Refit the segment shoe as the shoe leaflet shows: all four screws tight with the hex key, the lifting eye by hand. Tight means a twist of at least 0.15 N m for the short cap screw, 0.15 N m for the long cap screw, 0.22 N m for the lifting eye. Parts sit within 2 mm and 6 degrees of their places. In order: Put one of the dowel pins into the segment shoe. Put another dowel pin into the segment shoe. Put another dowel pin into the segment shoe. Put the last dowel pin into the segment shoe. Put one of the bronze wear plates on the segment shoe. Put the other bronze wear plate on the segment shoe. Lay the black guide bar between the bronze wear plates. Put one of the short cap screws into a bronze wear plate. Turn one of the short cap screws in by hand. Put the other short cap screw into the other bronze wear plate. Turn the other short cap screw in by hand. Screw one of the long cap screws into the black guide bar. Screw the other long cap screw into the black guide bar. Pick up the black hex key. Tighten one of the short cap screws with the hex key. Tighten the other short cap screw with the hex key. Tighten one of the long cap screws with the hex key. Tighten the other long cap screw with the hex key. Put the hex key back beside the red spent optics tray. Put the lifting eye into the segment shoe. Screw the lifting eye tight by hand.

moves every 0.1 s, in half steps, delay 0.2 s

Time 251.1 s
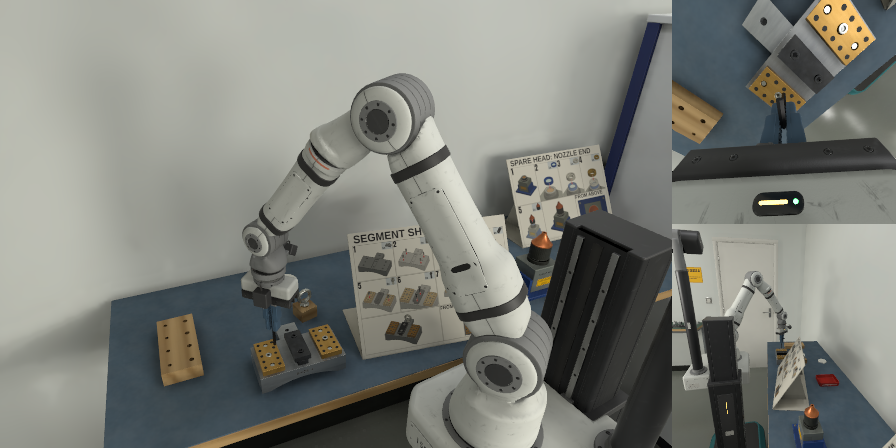C529 R467670441500600500593500464006e520543408

R581504533
R571502529
R555502522
R536508513
R520510509502494498500
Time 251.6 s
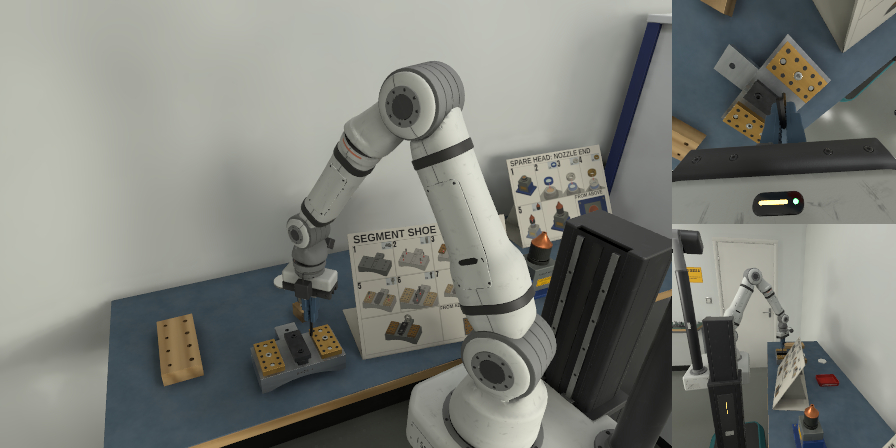C529 R486671449500600500593500464006e530539411

R508508504500464500500
R502502500500432500500
R500500500500408500500
R500500500500394498500
R500500500500390498500
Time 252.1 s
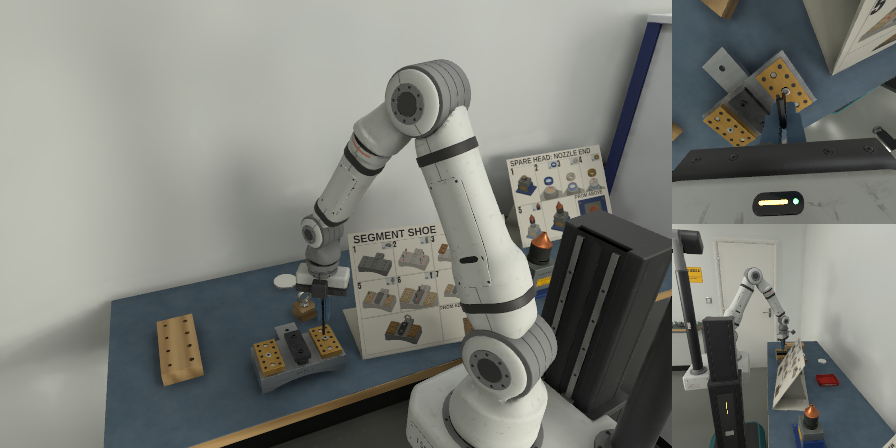C529 R493673452500600500599500490006e532539413

R500500500500390500500
R500500500500390500500
R500500500500390500500
R500500500500388498500
R500498500500388498500
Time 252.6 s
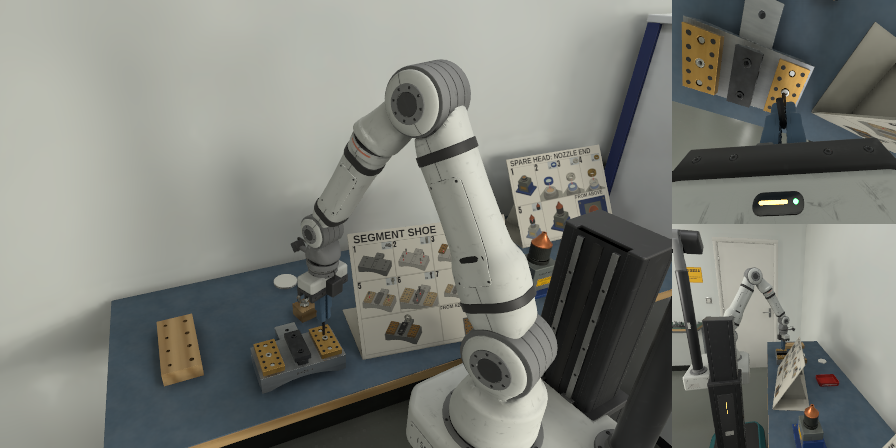C529 R493673452500600500569500572006e532539413

R500498500500390500500
R500500500500398500500
R500500500500436500500
R500500500500476500500
hold
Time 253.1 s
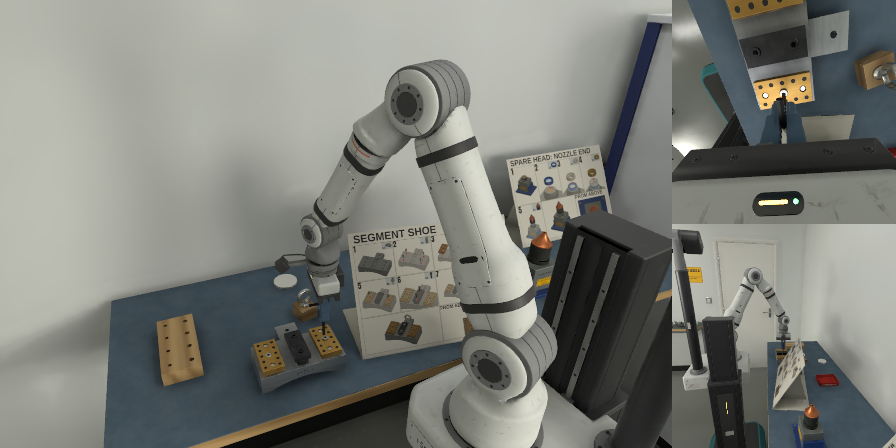C529 R493673452501600500465501594006e532539413

hold
hold
R500504500500498500500
R502508500
R504510500
R504510500
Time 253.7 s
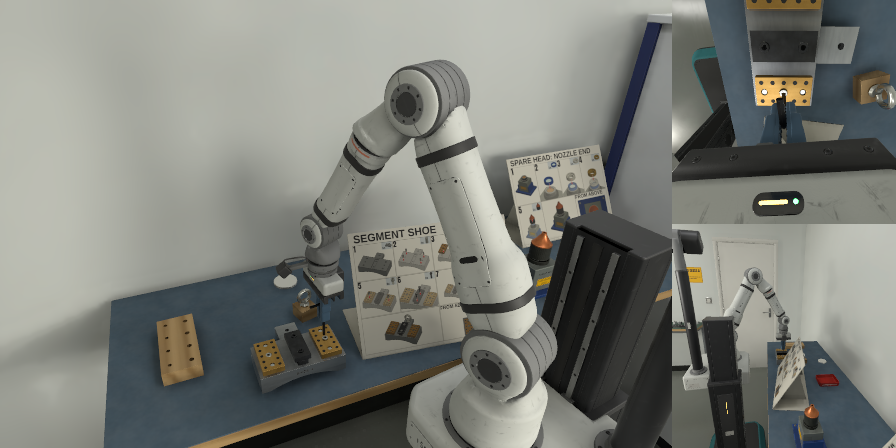C529 R493673452501600500455501589006e531539413

R502510500502498500500
R500508500
R500504500500500500500
R500502500
hold
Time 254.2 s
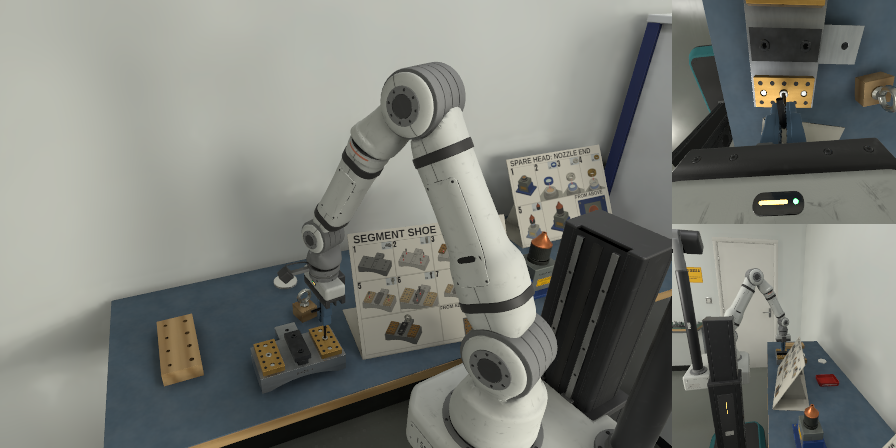C529 R493676452501600501453500588006e530540414

hold
R500502500
R500504500500506500500
R500504500500542500500
R500502500500580500500
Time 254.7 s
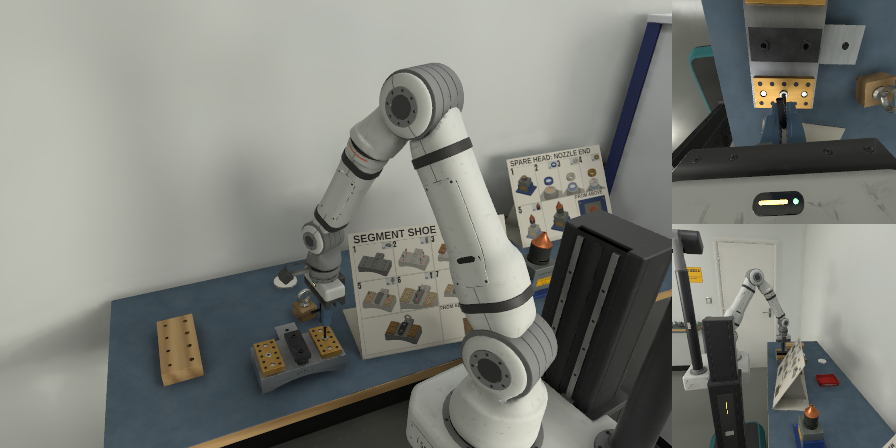C529 R493677452501600500454500589006e530541415

R500502500500598502500
R500502500500602502500
R500502500498602500500
R500502500498602500500
R500502500500602500500
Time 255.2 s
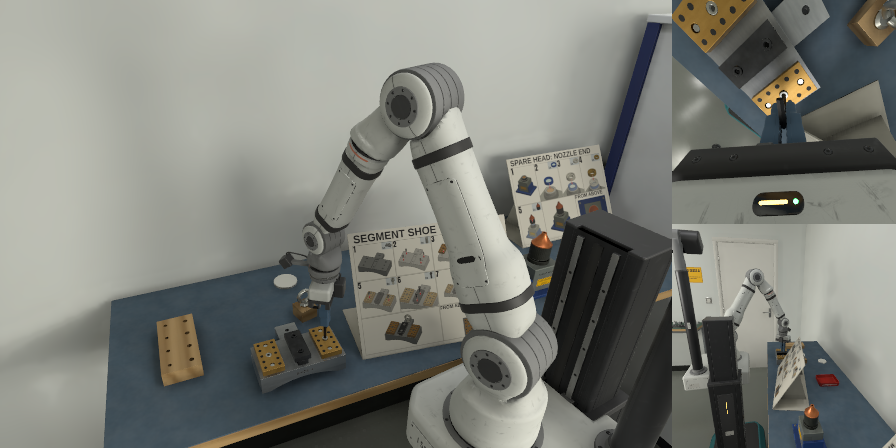C529 R493677452500600500529500596006e530541415

R500502500500602502500
R500502500500602502500
R500502500500602500500
R500502500500602500500
R500502500500602500500
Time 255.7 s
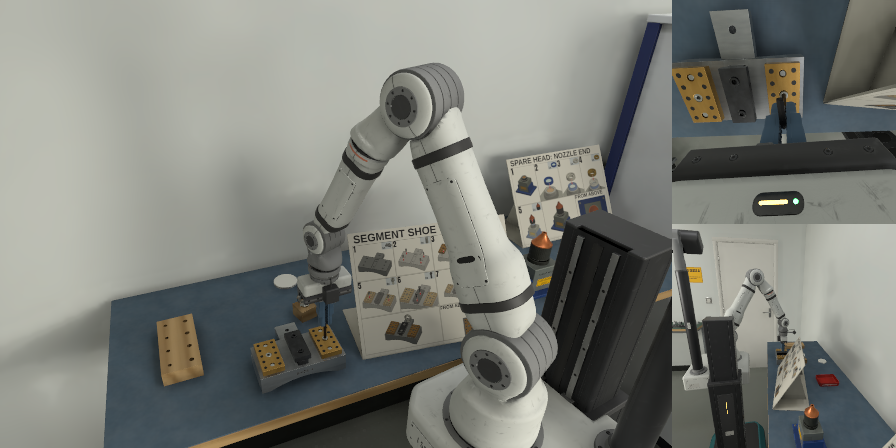C529 R493677452500600500595500532006e530541415

R500502500500602502500
R500502500500602502500
R500502500500602500500
R500502500498600500500
R500502500500600500500
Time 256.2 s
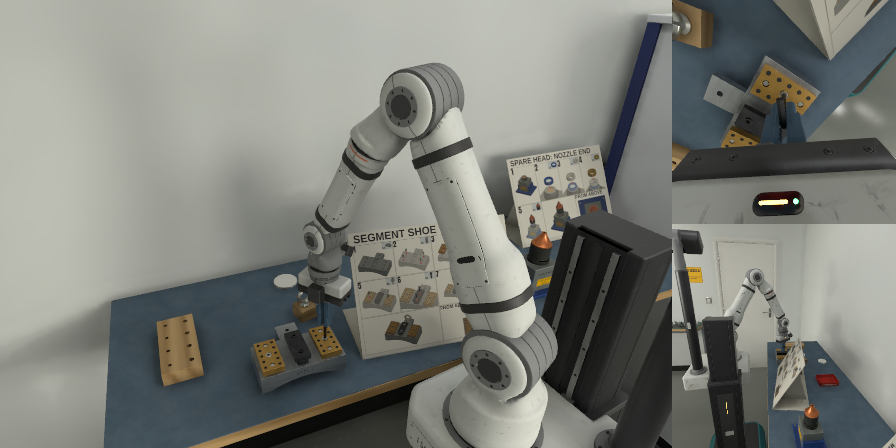C529 R493677452500600500581500441006e530541415

R500502500500602500500
R500502500500602500500
R500500500500602502500
R500500500500602502500
R500500500500594500500
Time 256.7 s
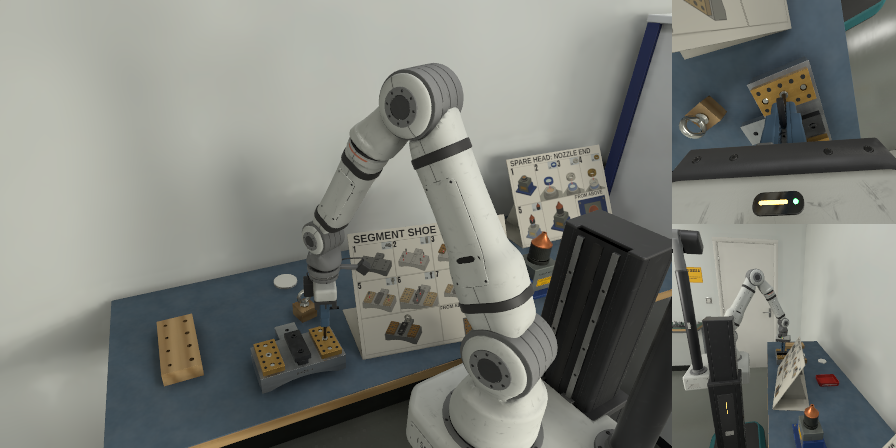C529 R493677452500600500499500400006e530541415

R500500500500558500500
R500500500500520500500
hold
hold
R500494500
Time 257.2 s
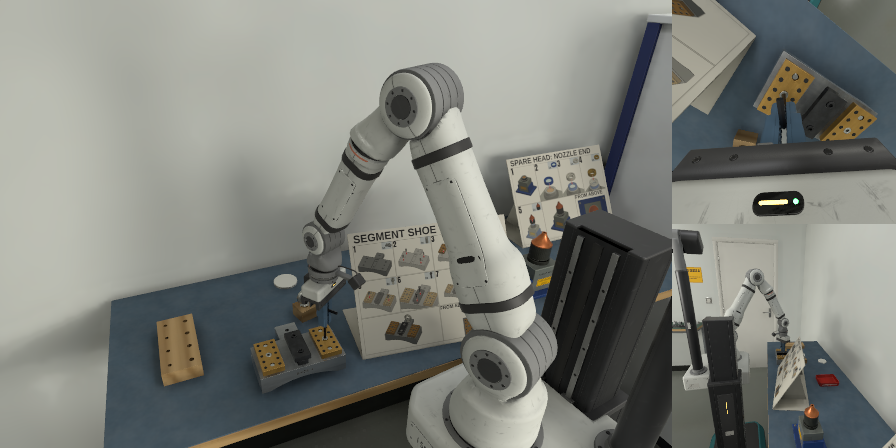C529 R493677452500600500447500415006e530541415

R502486500500494500500
R502488500500458500500
R500496500500420500500
R498500500500402500500
R500500500500398500500
R500498500500398500500
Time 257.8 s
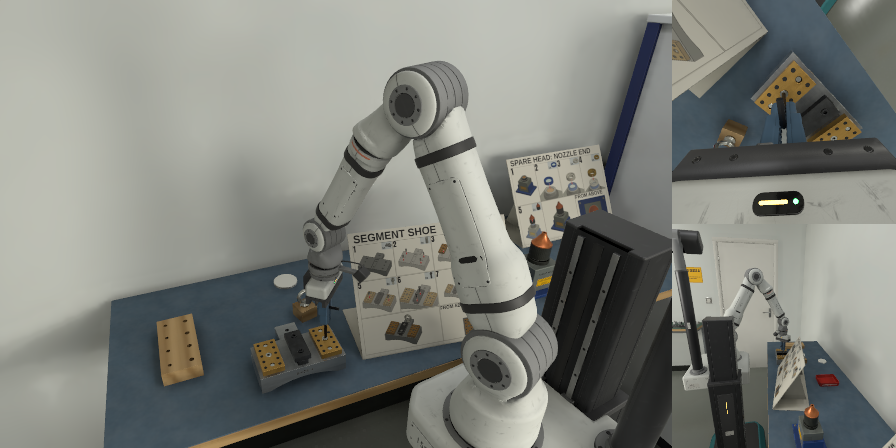C529 R493675452500600500475500403006e531540414

R500498500500398500500
R500500500500396500500
R500500500502396500500
R500500500502398500500
R500500500500398498500
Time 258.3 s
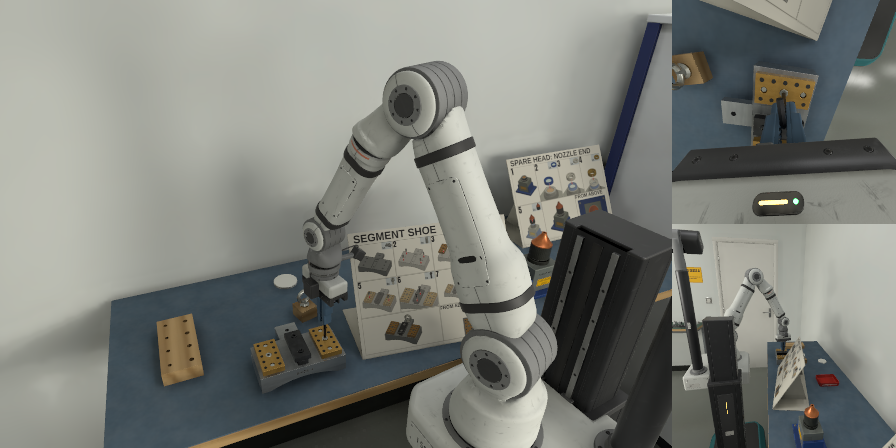C529 R493675452500600499566500424006e531540414

R500500500500398498500
R500500500500398500500
R500498500500398500500
R500498500500398500500
R500500500500398500500
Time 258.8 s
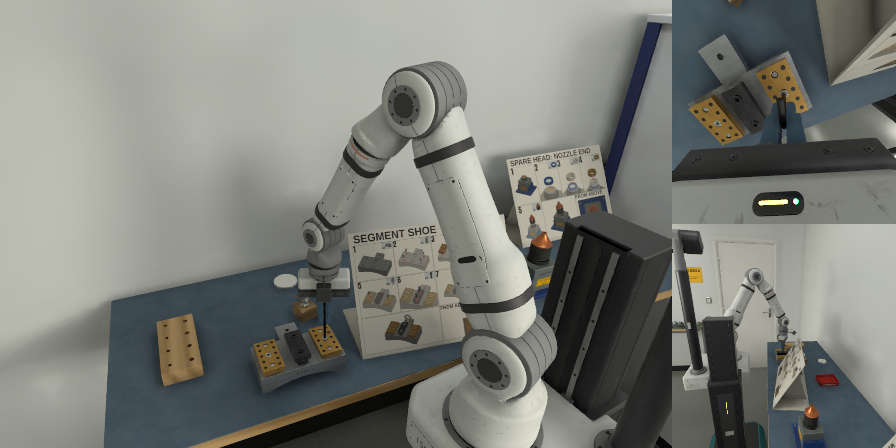C529 R493675452500600500599500510006e531540414

R502500500502398500500
R502500500502396498500
R500500500500396498500
R498500500500398500500
R500500500500398500500
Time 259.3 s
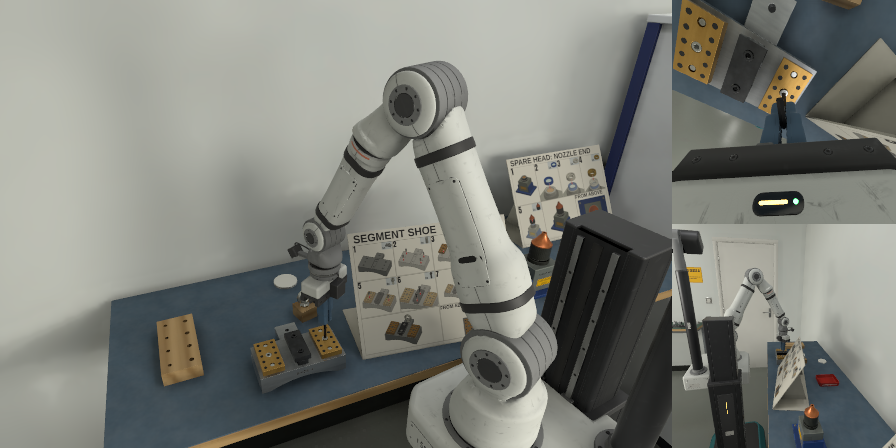C529 R493675452500600500548500588006e531540414

R500498500500398500500
R500500500500404500500
R500500500502440500500
hold
R500498500500496500500
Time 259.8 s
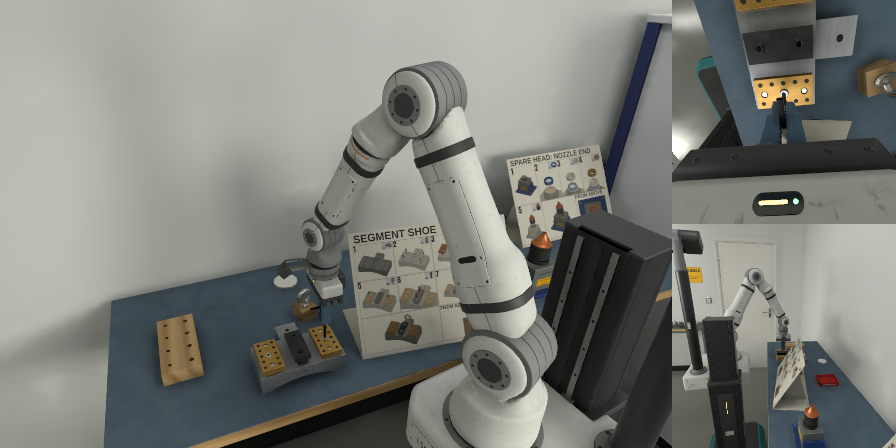C529 R493675452500600500457500590006e531540414

hold
hold
R500502500
R500504500
R500508500
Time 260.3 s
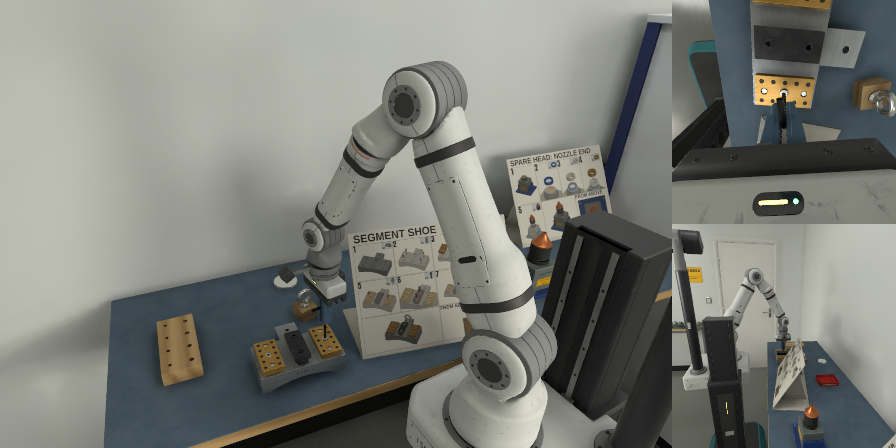C529 R493675452500600500448500586006e531540414

R500508500
hold
R500502498
R500504498
R500504498500526500500
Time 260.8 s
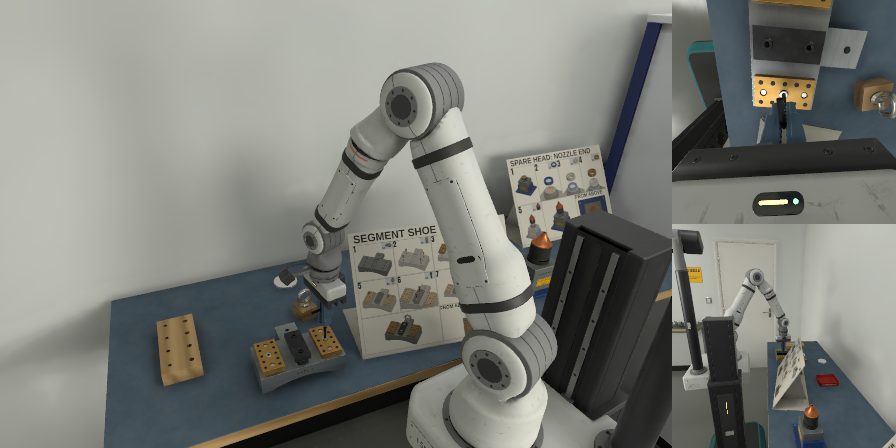C529 R493676452500600500448500586006e530541415

R500502498498568500500
R500502500498594500500
R500502500498602502500
R500502498500604502500
R500502498500604500500
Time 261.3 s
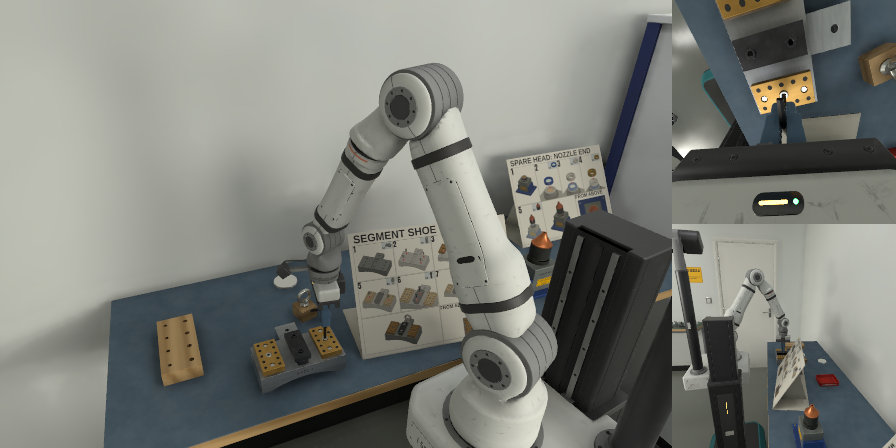C529 R493677452501600500488500599006e530541415

R498502500498604500500
R500502500498604502500
R500502500498604502500
R500502500500604500500
R498502500500602500500
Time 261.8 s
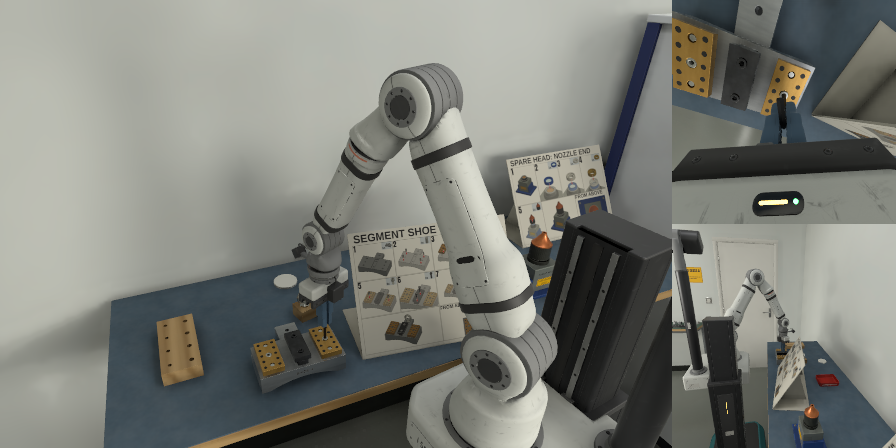C529 R493677452500600500575500566006e530541415

R500502500500602502500
R500502500500602502500
R500502500498604500500
R500502500498604500500
R500502500500604502500
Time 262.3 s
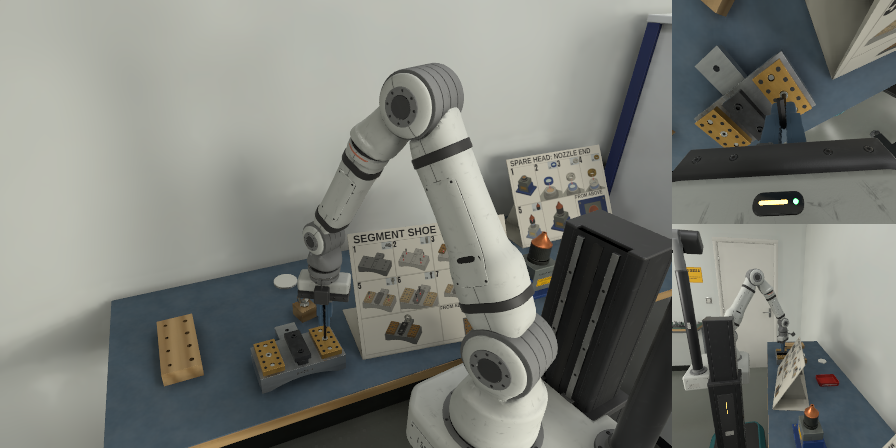C529 R493677452500600500599500485006e530541415

R500500500500602500500
R500500500500602500500
R500500500500604500500
R500500500500604502500
R500500500500602500500
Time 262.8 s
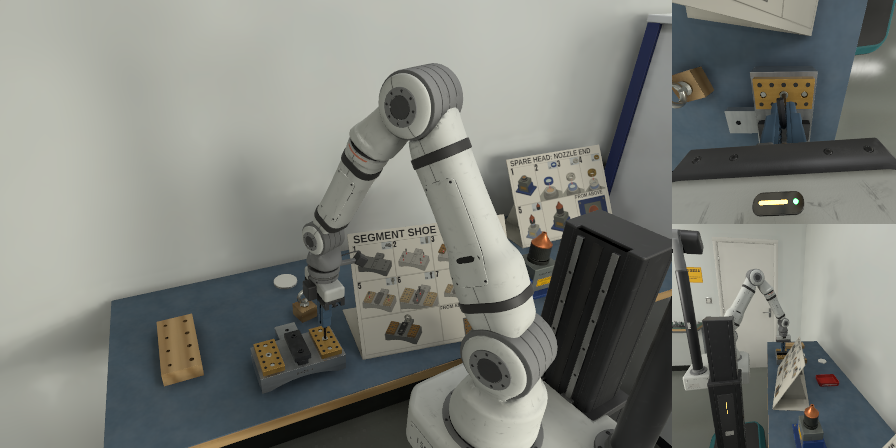C529 R493677452500600500535500406006e530541415

R500500500500602500500
R500500500500576500500
R500500500500534500500
hold
R500500500500500500500
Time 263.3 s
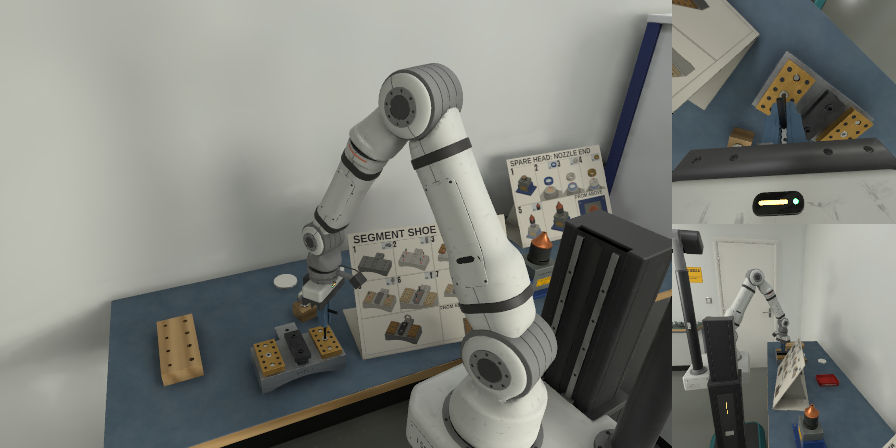C529 R493677452500600500449500414006e530541415

hold
R500496500
R500488500
R500486500500474500500
R500492500500432500500
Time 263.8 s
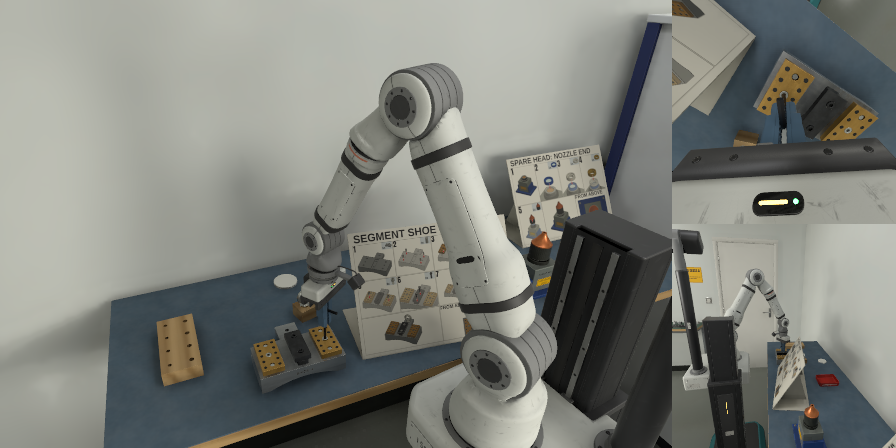C529 R493677452500600500446500416006e530541415

R500500500500406500500
R500500500500398500500
R500500500500398500500
R500498500500398500500
R500500500500398500500
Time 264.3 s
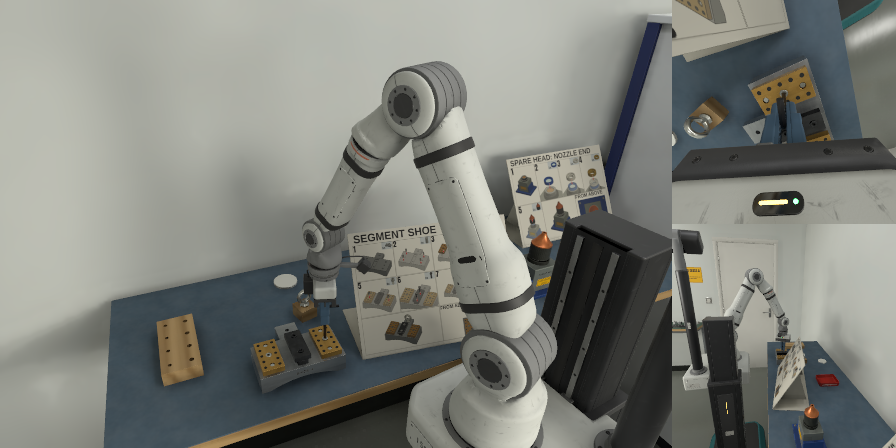C529 R493675452500600500515500401006e531540414

R500500500500398500500
R500500500500398500500
R500500500500398498500
R500500500502398498500
R500500500502398500500
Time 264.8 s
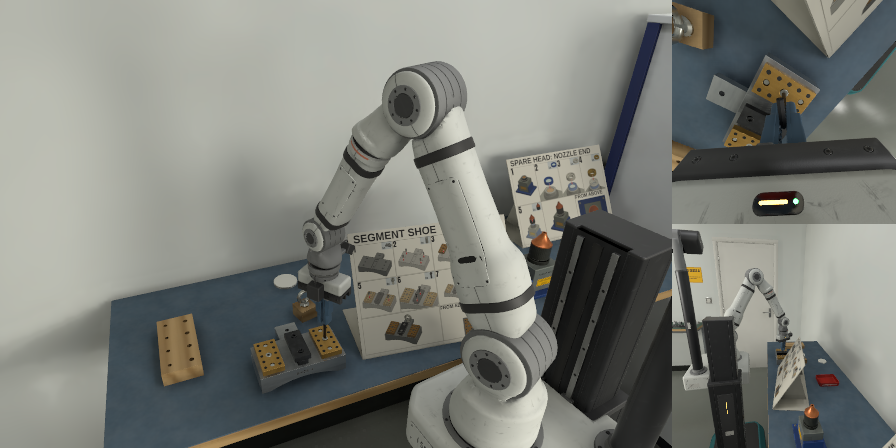C529 R493675452500600499589500455006e531540414

R500498500500398500500
R500498500500396500500
R500500500500396500500
R500500500500398498500
R500500500500398498500
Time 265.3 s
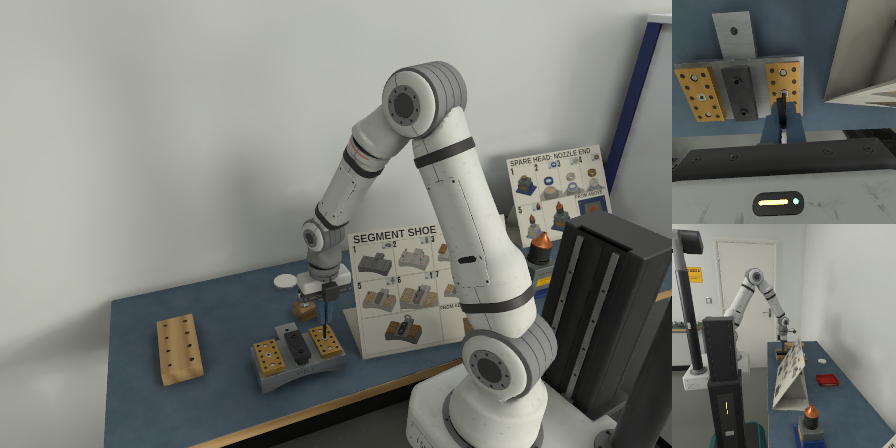C529 R493675452500600500588500548006e531540414

R500500500500398500500
R502500500500398500500
R502500500502398500500
R500500500502398500500
R498498500500398500500
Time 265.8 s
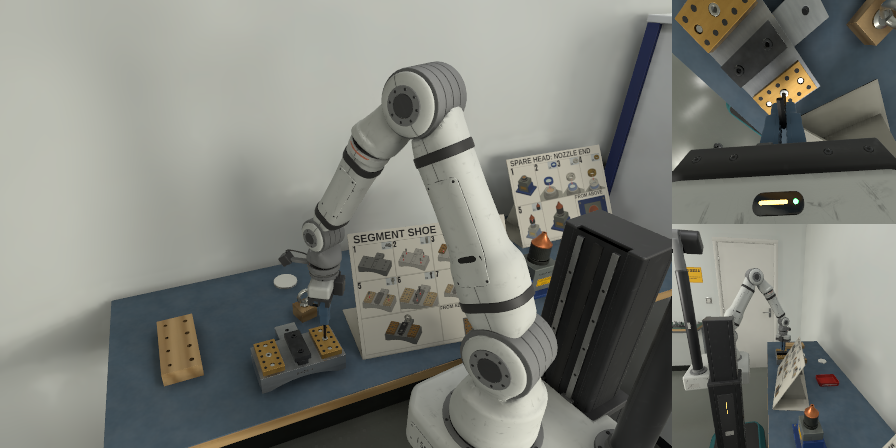C529 R493675452500600500511500599006e531540414

R500498500500424500500
R500500500500464500500
hold
hold
hold
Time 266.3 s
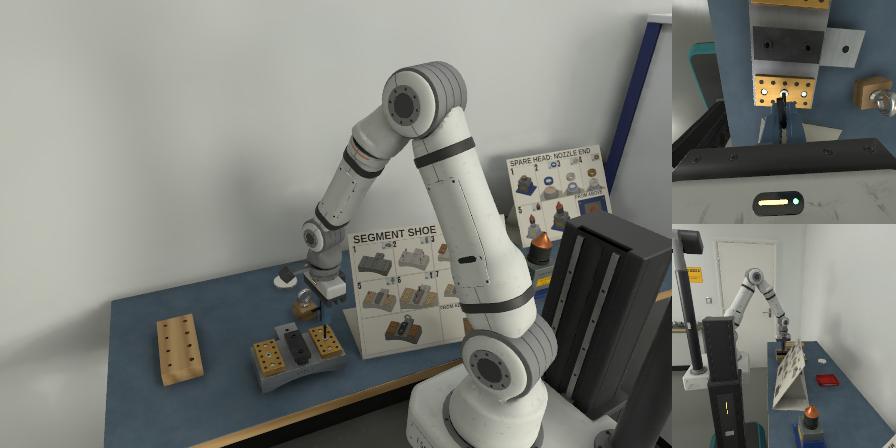C529 R493675452500600500449500586006e531540414

R500502500
R500506500
R500508500
R500500500
hold
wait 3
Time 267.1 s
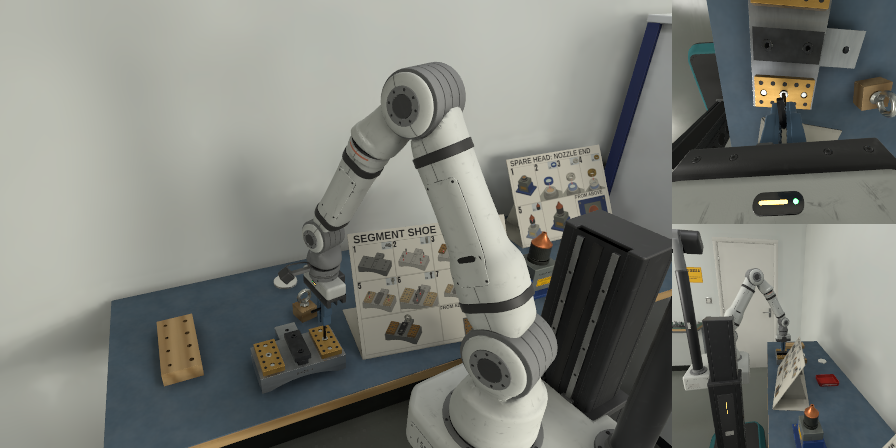C529 R493676452500600500449500586006e531540414

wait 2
R502500498
R504502498
R504502498500502500500
R502502498500508498500
R500502500500502498500
R498502500500486500500
hold
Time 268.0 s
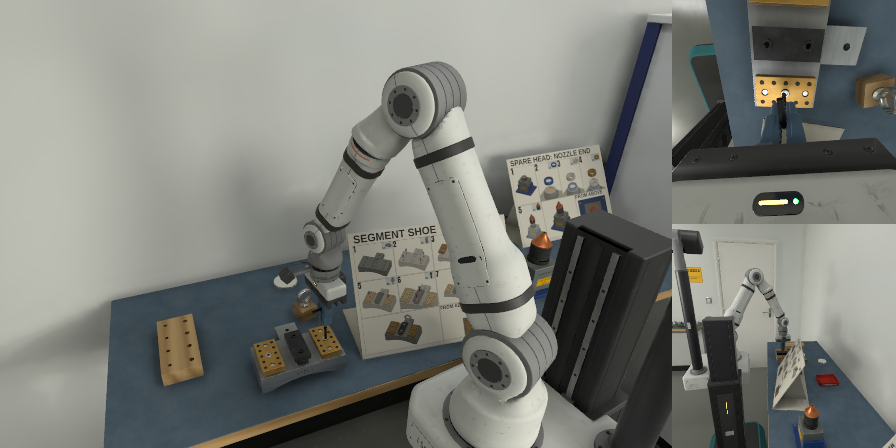C529 R494676451500600500452500588006e531540414

R500502500500500500500
R500502500500506500500
hold
R500502500500502500500
hold
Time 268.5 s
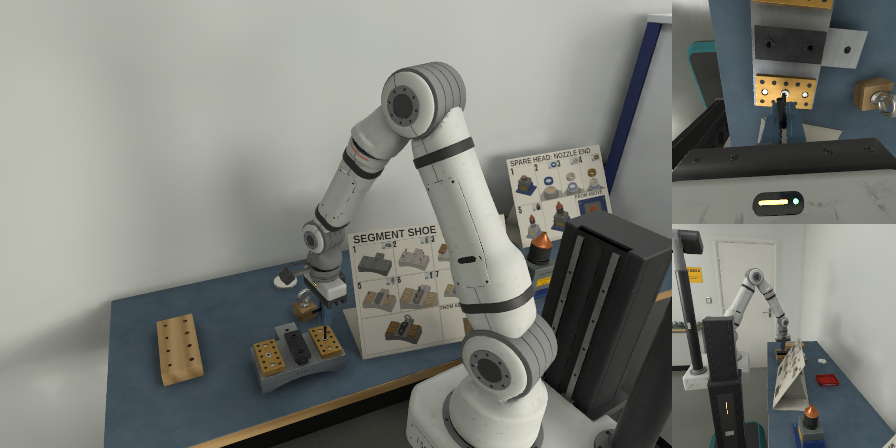C529 R493676451500600500449500586006e531540414

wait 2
R498502502500506500500
R496502502500508500500
R496502500500496500500
R498504498500486500500
R502502496500498500500
